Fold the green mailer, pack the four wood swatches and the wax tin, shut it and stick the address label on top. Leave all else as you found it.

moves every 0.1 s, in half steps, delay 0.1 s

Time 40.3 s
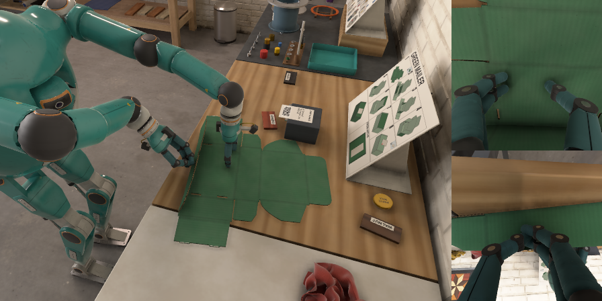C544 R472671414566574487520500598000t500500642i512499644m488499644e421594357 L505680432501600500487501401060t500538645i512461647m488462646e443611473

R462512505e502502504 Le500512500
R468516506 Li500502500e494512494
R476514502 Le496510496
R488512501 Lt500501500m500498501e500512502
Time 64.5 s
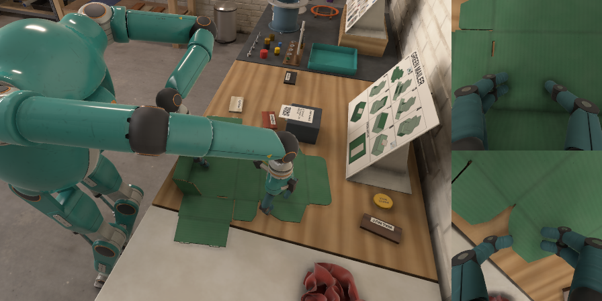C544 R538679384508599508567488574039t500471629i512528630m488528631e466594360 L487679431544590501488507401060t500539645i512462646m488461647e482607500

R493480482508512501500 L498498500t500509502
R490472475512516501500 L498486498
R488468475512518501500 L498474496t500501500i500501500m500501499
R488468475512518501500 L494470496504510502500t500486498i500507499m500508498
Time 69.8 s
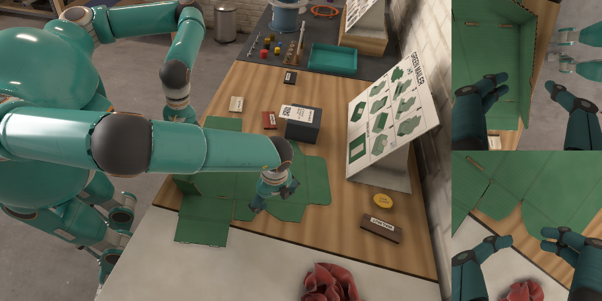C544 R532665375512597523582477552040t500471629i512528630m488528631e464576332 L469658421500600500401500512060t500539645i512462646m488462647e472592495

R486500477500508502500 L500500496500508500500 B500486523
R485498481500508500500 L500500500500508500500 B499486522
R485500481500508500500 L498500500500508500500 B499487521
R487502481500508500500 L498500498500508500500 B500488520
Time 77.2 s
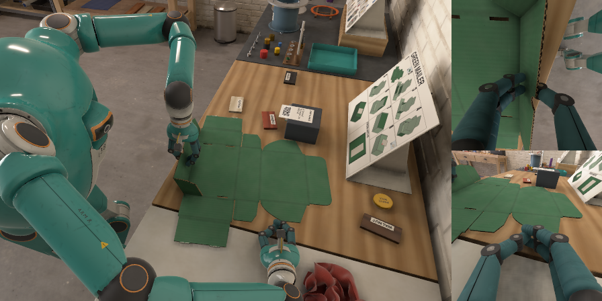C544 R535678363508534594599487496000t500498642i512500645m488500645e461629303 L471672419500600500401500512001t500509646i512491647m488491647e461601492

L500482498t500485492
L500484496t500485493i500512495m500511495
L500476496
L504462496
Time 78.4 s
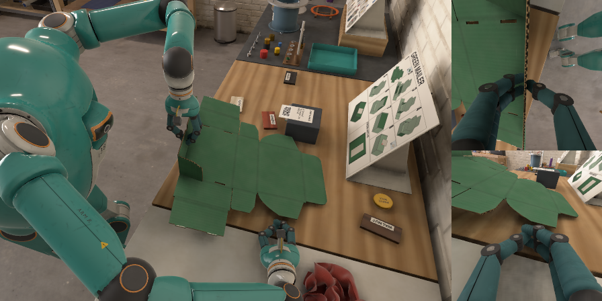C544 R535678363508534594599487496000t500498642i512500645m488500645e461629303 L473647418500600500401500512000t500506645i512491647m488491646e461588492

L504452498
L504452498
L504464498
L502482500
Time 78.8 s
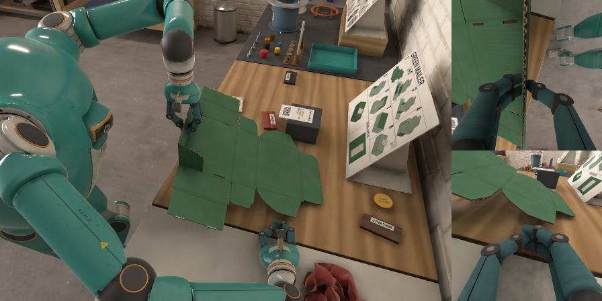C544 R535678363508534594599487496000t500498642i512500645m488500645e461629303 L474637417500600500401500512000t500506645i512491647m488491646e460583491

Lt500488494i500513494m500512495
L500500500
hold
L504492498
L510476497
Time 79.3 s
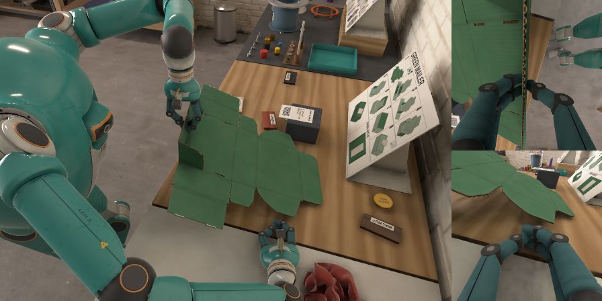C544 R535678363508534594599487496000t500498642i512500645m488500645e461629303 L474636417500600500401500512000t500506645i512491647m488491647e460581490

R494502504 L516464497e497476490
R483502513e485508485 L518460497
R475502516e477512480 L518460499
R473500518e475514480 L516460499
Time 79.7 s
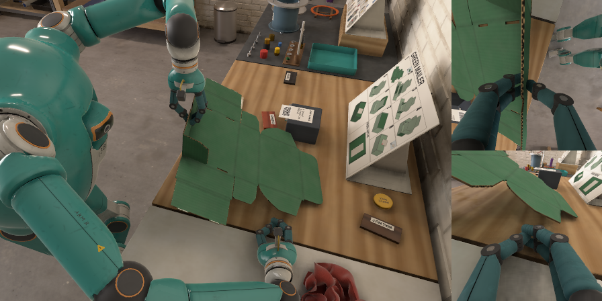C544 R533679365508534594599487496000t500498642i512500645m488500645e460630302 L477629416500600500401500512000t500506645i512491647m488491647e459577489

R482496525e483512489 L516458497
R495500538e496518506 L516464497
R505498546e505522516 L514472497
R507498549e505522518 L508486499
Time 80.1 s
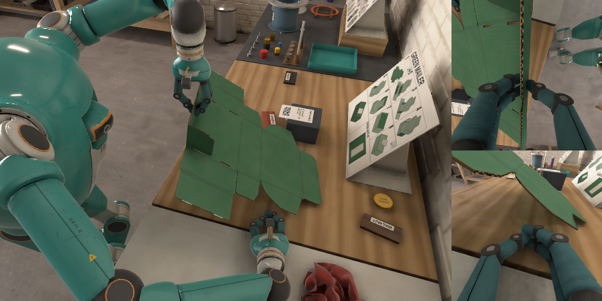C544 R530678372508534594599487496000t500498642i512500645m488500645e456633300 L481620416500600500401500512000t500506645i512491647m488491647e459574487

R503500550e505524520
R503498550e505524520
R505500548e507520522
R505502548e511514523 L500500500
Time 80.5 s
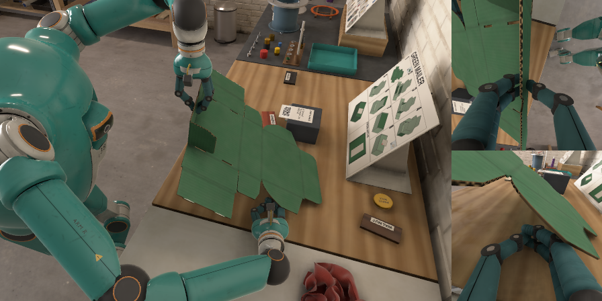C544 R531678382508534594599487496000t500498642i512500645m488500645e458638304 L481619416500600500401500512000t500506645i512491647m488491647e458573486

R503498538e509504517
R501500520
hold
hold
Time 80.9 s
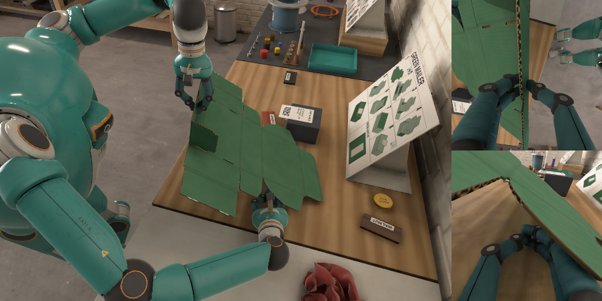C544 R532678389508534594599487496000t500498642i512500645m488500645e459640308 L481619416500600500401500512000t500506645i512491647m488492647e458573486

hold
L494522498t500489495i500514494m500512494
L486542495500502500500
L484550495500504500500
L484546495
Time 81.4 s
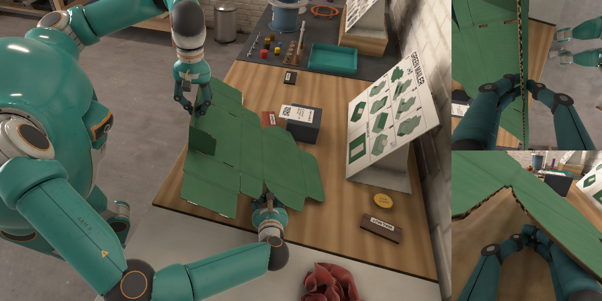C544 R532678389508534594599487496000t500498642i512500645m488500645e459640308 L480624415500600500401500513000t500506645i512491647m488492646e459575487

L484546495502502500500
R500500500500500498500 L484546495502502500500
R500498496502498496500 L482546495500504500500
R501496492502496494500 L480548497
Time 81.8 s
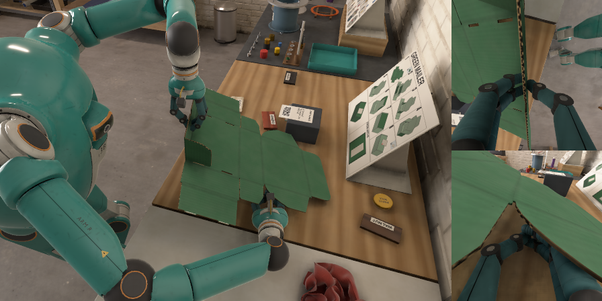C544 R532678388509534594599487496000t500498642i512500645m488500645e459640308 L477634414500600500401500514000t500507645i512491647m488493646e460580487

R501494492502496494500 L484552499
R500494494504496494500 L488554499
R501494492504496494500 L492556501
R501494492502496494500 L492554499e504522500
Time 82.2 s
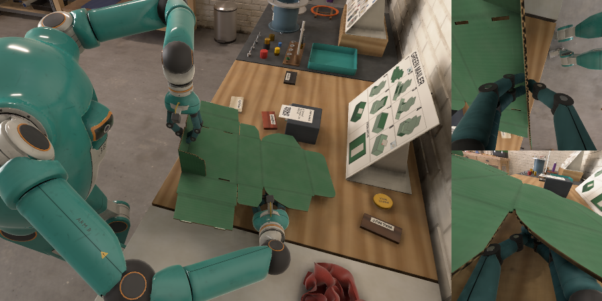C544 R532677387507531595598483498000t500498642i512500645m488500645e459641308 L473645414500600500401500516000t500507646i512491647m488493646e461586488

R501494492503496492500 L490554497
R500494494505496492500 L490554497t500487493m500509495
R500494494504496494500 L490554499
R500496494502496494500 L490552501
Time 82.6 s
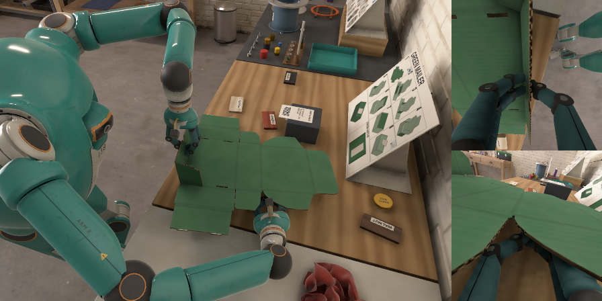C544 R532676385506529596597478500000t500498642i512500645m488500645e459641308 L471657413500600500401500516000t500507646i512492646m488493646e462592487

R501496492503496492500 L492540501
R501496490505496492500 L494528502
R501496490504496494500 L496524500
R503496492502496494500 L496524498t500485493m500508497
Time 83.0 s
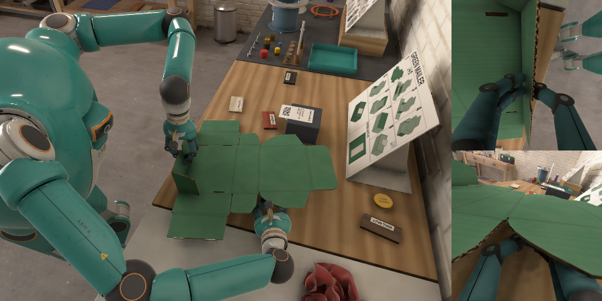C544 R532675384505526597596473502000t500498642i512500645m488500645e459642309 L470666414500600500401500516000t500508646i512492646m488494645e462597487

L498522498
L498522500
L498518500
L500512500
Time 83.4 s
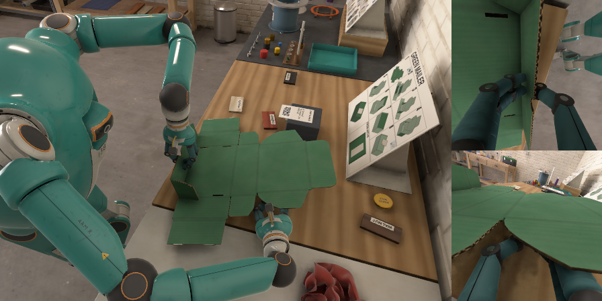C544 R532674383504524597595470504000t500498642i512500645m488500645e459642310 L469671413500600500401500516000t500508646i512492646m488494645e463600487

L500508500
L500508500
hold
Lt500484492i500512494m500507498
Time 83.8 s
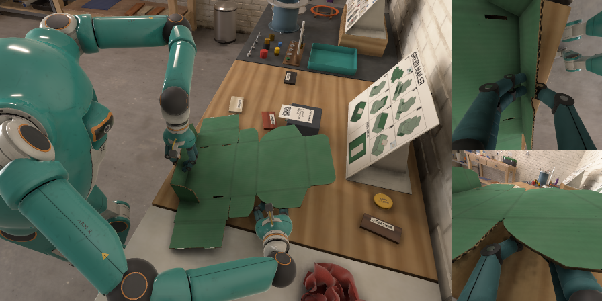C544 R532674383504524597595470504000t500498642i512500645m488500645e459642310 L469673413500600500401500516000t500508646i512492646m488494645e463601486

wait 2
Lt500492496i500506497m500503499
Lt500501500i500500501m500501500
Lt500502500i500499500m500499500
Lt500502500i500497500m500497500
Lt500502499i500496499m500495500
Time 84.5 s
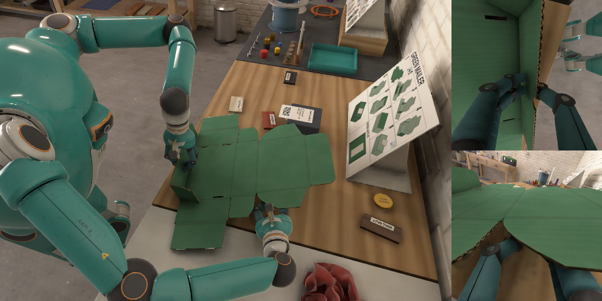C544 R532674383504524597595470504000t500498642i512500645m488500645e459642310 L469673413500600500401500516001t500511647i512491647m488493645e463601486

Lt500508499i500492500m500490501
Lt500511499i500490500m500488501
Lm500491501
Lt500504500
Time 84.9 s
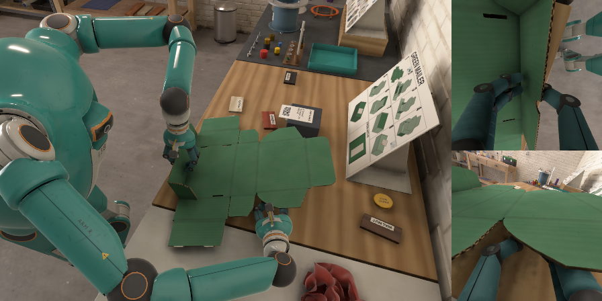C544 R532674383504524597595470504000t500498642i512500645m488500645e459642310 L469673413500600500401500516016t500518646i512484646m488485646e463601487

hold
hold
hold
L496500500500498496500t500508500i500491500m500491500
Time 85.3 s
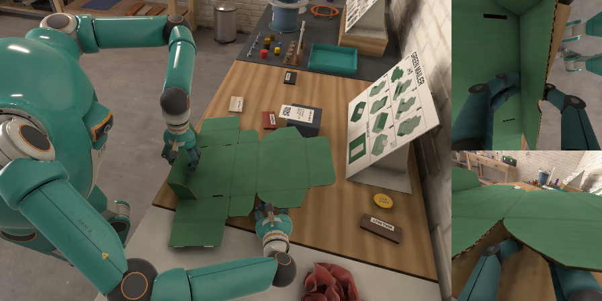C544 R532674383504524597595470504000t500498642i512500645m488500645e459642310 L469673413500600500401500516025t500522646i512480646m488480646e463601487

L490500499499498492500t500515500i500485500m500484500
L488500501499498488500t500507500i500493500m500493500
L490504501499498486500t500510500i500490500m500489500
L492508501499498486500t500504500i500495500m500495500
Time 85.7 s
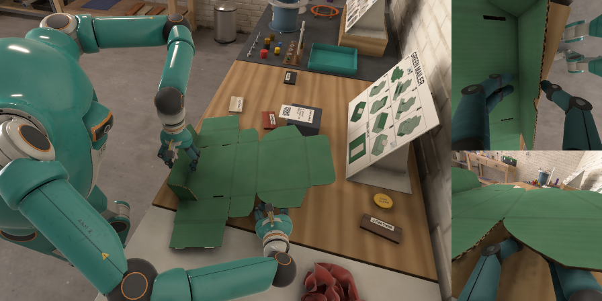C544 R532674383504524597595470504000t500498642i512500645m488500645e459642310 L467673413505600500401505514046t500532646i512469647m488469646e463601487

L492512501499500486500t500513500i500487500m500487500
L490514501499500486500t500505500i500494500m500495500
L488516501497500486500t500512500i500488500m500488500
L492514501497500488500t500516500i500484500m500484500
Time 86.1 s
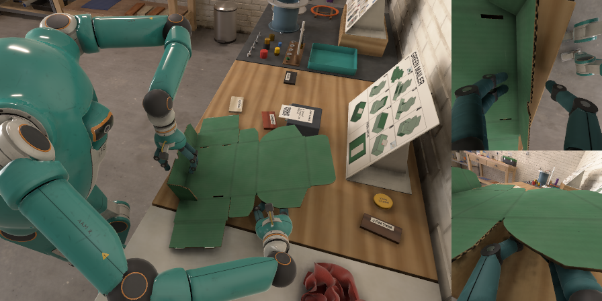C544 R532674383504524597595470504000t500498642i512500645m488500645e459642310 L466675414516599499402516514064t500541646i512460647m488460647e463601487

L500512500499500490500t500523500i500477500m500477500
L506516498499500490500t500527499i500474500m500476500
L506520498499500488500t500517500i500484500m500485500
L506524498499500488500i500489499m500488499
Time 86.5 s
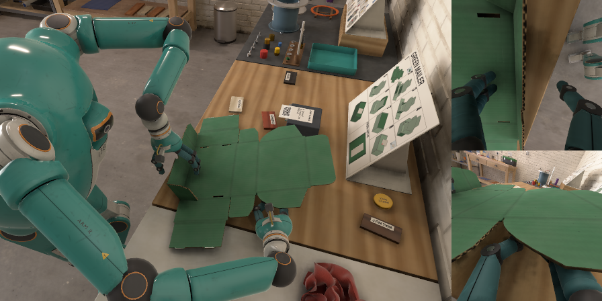C544 R532674383504524597595470504000t500498642i512500645m488500645e459642310 L466679414525597497404525513110t500564646i512437647m488438647e463603487

R500500500 L504526498499500488500t500505499
L502524500499500492500t500503500
L500520500500500494500t500502499
L500518500500500496500
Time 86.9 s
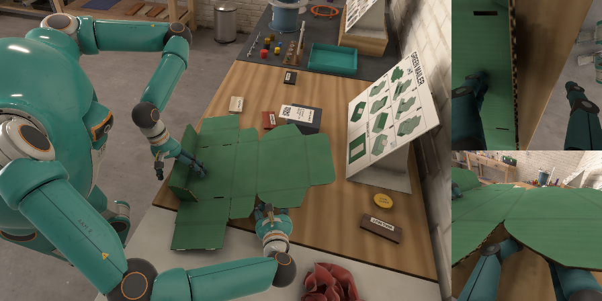C544 R532674383504525597595470504000t500498642i512500645m488500645e459642310 L467684413532595496406533513126t500575646i512426646m488426646e463607486

L500520502m500501501
L500522502i500502501
Rt500519488i500485491m500484491 L500522502i500504502m500504502
Rt500513492i500489494m500488494 L500520502
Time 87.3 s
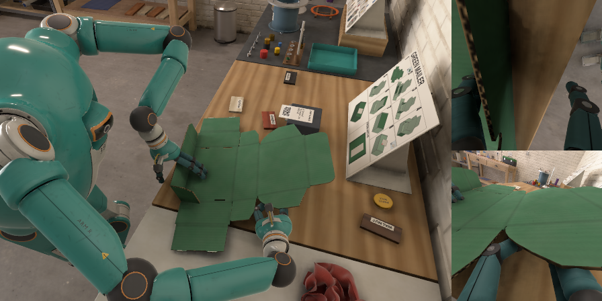C544 R532675383504524597595470504000t500498642i512500645m488500645e459642310 L467686413536593495408536513126t500575645i512422645m488422645e462609485

Rt500508496i500493497m500493497 Li500507503m500507503
Rt500508496i500494497 L500514502i500509504m500509504
Ri500493496 Li500510504m500510504
Rt500510495i500492496m500491496 Li500511505m500511505
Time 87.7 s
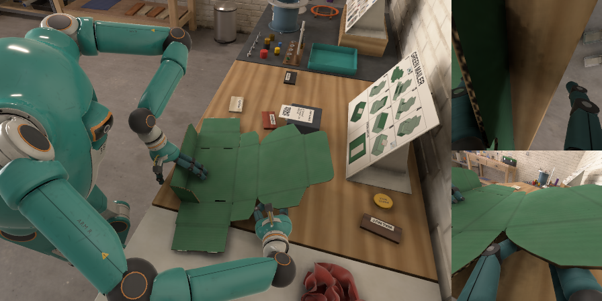C544 R532675383504524597595470504000t500497643i512500645m488501645e459642310 L467687413538593495408538513126t500575645i512421644m488421644e462610485

R502498500500500500500t500511494i500491495m500491495 L500512502503500512500i500512505m500512505
Rt500512494m500490495 L500510502503500516500i500512505m500513505
L502508502503502518500i500513505m500513505
Rt500513493i500490495 L502506504503502518500i500514505m500514505
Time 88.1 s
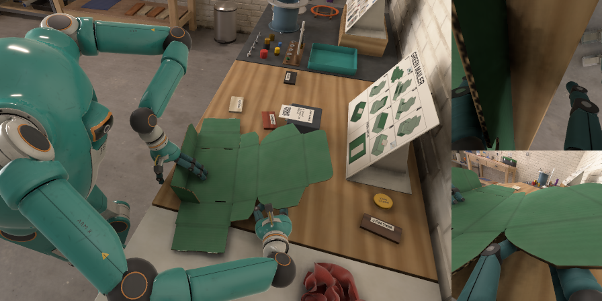C544 R532675383504524597595470503000t500497643i512500645m488501645e459643310 L467687413535594496407535513126t500575645i512422645m488422645e462610485

R498496500502496496500t500512493i500491495 L500506502503500518500m500514505
R492492501505492488500i500490495 L498506502503500518500i500513505
R490490503507490484500e495516510 L498508504503500516500
R488486503509490483500t500513492m500489494e495516512 Li500512504m500512504
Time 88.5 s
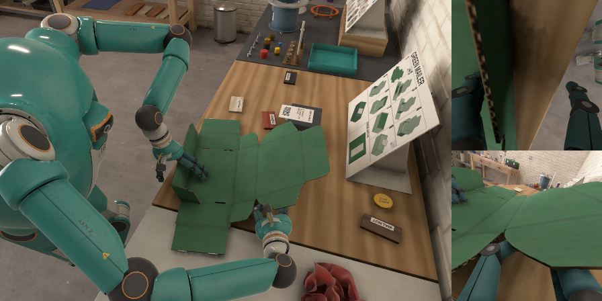C544 R531673383502521598593464506000t500497643i512501645m488501645e459643310 L467686413529596496405529513126t500575645i512425646m488425646e462608486

R486486503509488483500t500515491i500487493m500487493e497510508 Li500512504m500512504
R486486501509488483500t500518489i500485492m500485492e502504506 L496512502501500510500
R486490503509488483500t500520487i500483490m500483490 L496512504
R486488505507490480500
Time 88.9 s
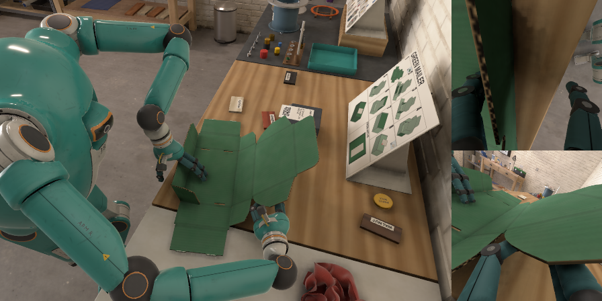C544 R528671383496515599587452511000t500498643i512500645m488500645e459646313 L467686413528596496405528514126t500575645i512427647m488427647e462608486

R482492507505490482500t500517489i500485491m500485491 Li500510503m500510503
R480496507505490482500t500519488i500484491m500484491 Li500509503m500509503
R480496505505490482500t500519487i500483490m500483490
R480496503505490482500
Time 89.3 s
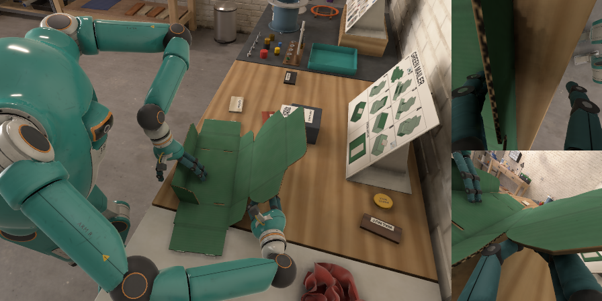C544 R525669384490511599579440514000t500499643i512500645m488500645e458647313 L467686413528596496405528514126t500575645i512428647m488428647e462608486

R482496503503488482500 Li500508503m500508503
R482498505501488480500t500520487i500482490 Li500507502
R484498505499490480500i500482489
R482500503499490480500i500482490 Lm500507502
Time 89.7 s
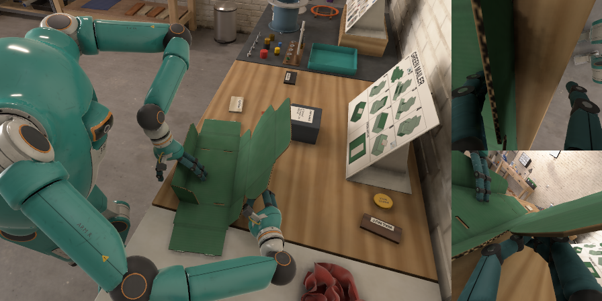C544 R521667385484511598568429519000t500499642i512500645m488500645e458647313 L467686413527596496405528514126t500575645i512428647m488427647e462608486

R482500503501488480500t500519487i500483490 Li500507502
R480500503501488480500
R480500505499490480500 Li500506502
R482502503499490480500t500520487i500482490 Lm500507503
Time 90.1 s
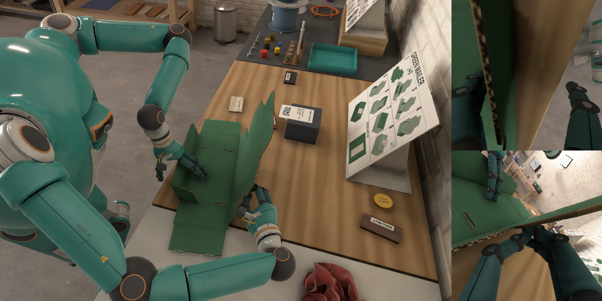C544 R517667386478513597555420523000t500499642i512500645m488500645e458648313 L467686413527596496405528514126t500575645i512427647m488427647e462608486

R484506503499488480500 Lm500506503
R486508503497488480500t500519487i500483490 Li500506503
R486506505497488480500e504492496 Li500506503
R486506505499488478500
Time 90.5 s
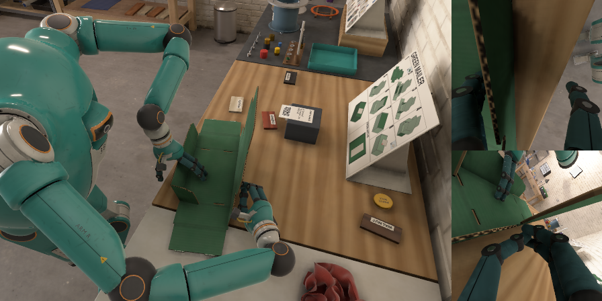C544 R514667386473517595540412527000t500499642i512500645m488500645e458647313 L467686413527596496405527514126t500575645i512426647m488426647e462608486

R484508505497490478500t500520487i500480489m500480489
R482510505494492476500t500519487 Lm500507502
R480512505492492475500 Li500506502
R480514505492494475500t500518488i500480489m500482490
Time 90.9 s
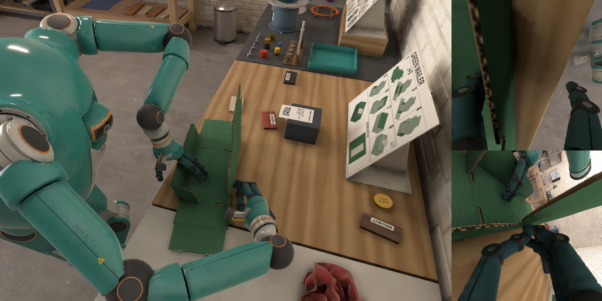C544 R511666387470524592522407531000t500500642i512501646m488499645e457646311 L467686413527596496405528514126t500575645i512426647m488426647e462608486

R484518505491496479500m500483490
R492518503t500517489i500480489m500483491
hold
Ri500480489m500484491
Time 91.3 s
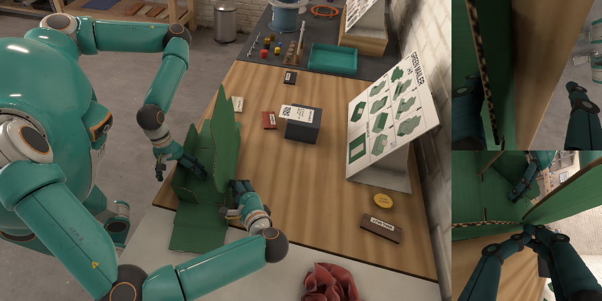C544 R508666387470529591511406534000t500500642i512502646m488499645e456646308 L467686413527596496405527514126t500575645i512426647m488426646e462608486

L500510502
hold
Rt500516490i500480490
Rt500517489i500479489
Rm500483490
Rt500518488i500478488
hold
Rt500516489i500479489
Rm500484490
Rt500515490i500480490m500485491
hold
hold
Rm500485492
Rm500484491
Rm500485491
Rt500516490m500484491
Li500507502
Rt500515490
Rm500485491
hold
hold
Ri500480490m500485492
hold
Li500506503
Rt500516490i500480489m500484491
hold
hold
Ri500479489
Rt500516489
Rm500483490
Rt500517489
Lm500508503
Li500507502
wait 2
Rt500516490m500484491
Rt500516489
Rm500483490 Lm500507503
hold
Rm500484490
Rm500483490
Rm500484491
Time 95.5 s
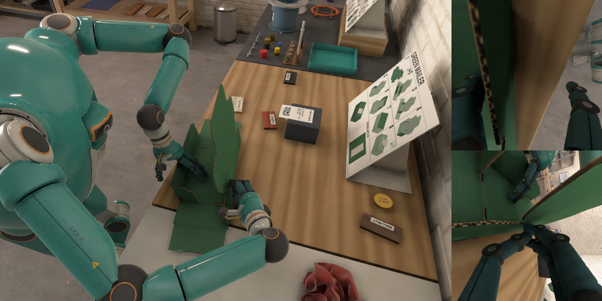C544 R508666387470529591511406534000t500500642i512503646m488498645e456646308 L467686413527596496405527514126t500575645i512426646m488426647e462608486

Rt500515490i500480489
Rt500514491i500481490m500485492 Li500506503
R496520504494500494500m500486492 L500512502502500506500
R488522505489496485500m500485492 L500512502502500502500
R484524507485496481500 L502514502500500500500
R484524507485496481500t500512493i500482491m500487493 L502514502500500500500
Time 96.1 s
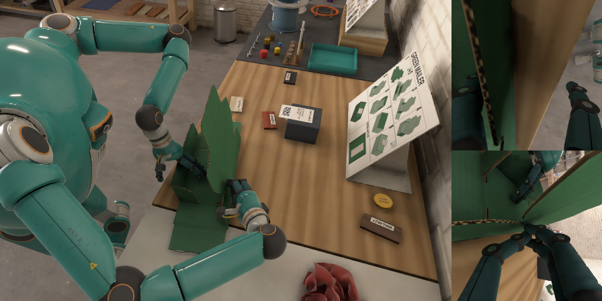C544 R506667387470535589503407537000t500500642i512502646m488499645e455645307 L467686413529596496405529514126t500575645i512426647m488426647e462608486

R484512505489496483500t500503499i500495498m500497498 L500512504500500500500i500506502
R484508503489500487500t500504498i500496498 L500512504502500500500
R484510503491502489500t500504498 L500512502502498500500e500500494
R484508503491502489500t500505497i500495497m500495497 L500512502500498500500
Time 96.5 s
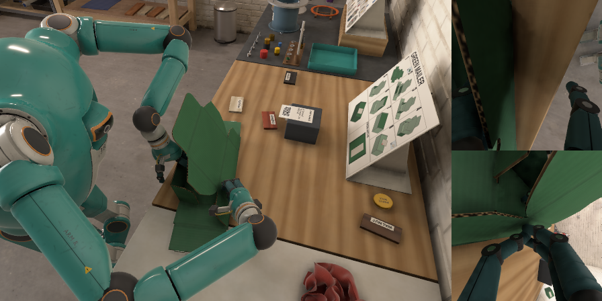C544 R503670388474546585493411545000t500498643i512501646m488500646e453644304 L467687413534594496407534514126t500575645i512427647m488427647e462609486

R484508503491500491500t500508496i500493496m500493496 L500510502500500500500i500504501m500505501
R482510503493500491500t500510495i500491495m500492495
R486508501494500494500t500512493i500489494m500490494e491492485 Li500503501m500504501
Rt500512493i500488494m500489494e497492492 Li500502501m500503501
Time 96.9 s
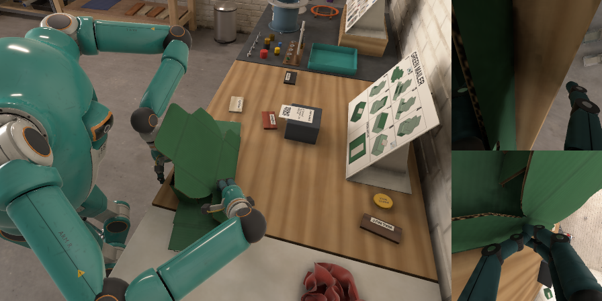C544 R500671389478552582487415550000t500499643i512501645m488500645e450643301 L468687413536593495408537513126t500575645i512428647m488428647e462609485

Rt500513492i500487493m500488494
Rt500515491i500486492m500487493 L500508502m500502501
Li500501500
Lm500502501
Li500501500m500502501
hold
Li500501501m500502501
hold
Lm500502500
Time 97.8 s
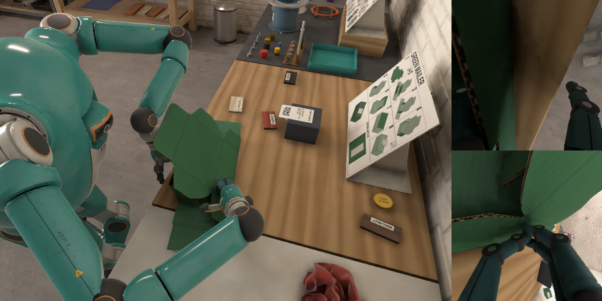C544 R500671389478553582486415551000t500500642i512501645m488499645e450641300 L467687413536593495408536513126t500575645i512427647m488427647e462609485

Li500501500m500501500
hold
Lm500501501
hold
Li500501501
hold
hold
hold
hold
hold
Li500502501
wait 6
Li500503501
hold
hold
hold
hold
hold
